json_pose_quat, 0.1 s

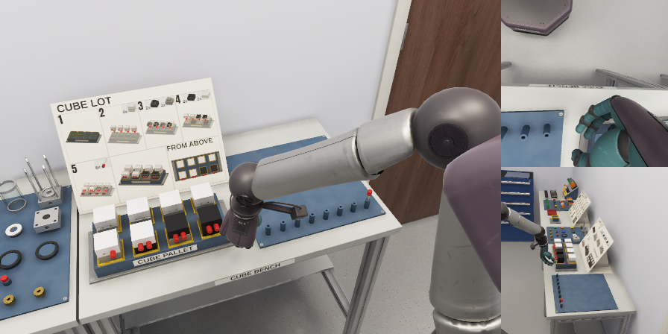R 501 193 894, 72 -33 -62, -44 48 -76, 21, tips 15 29 124, 24 65 125, 6 64 125, -10 40 66, -21 39 59. Base. Camera -90 369 1602, 72 -22 -65, -31 -95 -2
{"arm": {"position": [0.501, 0.193, 0.894], "rotation": [0.280, -0.386, 0.812, -0.337], "gripper": 0.021, "thumb": [0.015, 0.029, 0.124], "index": [0.024, 0.065, 0.125], "middle": [0.006, 0.064, 0.125], "ring": [-0.010, 0.040, 0.066], "little": [-0.021, 0.039, 0.059]}, "base": [0.000, 0.000, 0.000]}

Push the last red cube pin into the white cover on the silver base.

{"arm": {"position": [0.507, 0.119, 0.898], "rotation": [0.215, -0.342, 0.868, -0.288], "middle": [0.006, 0.065, 0.125]}}
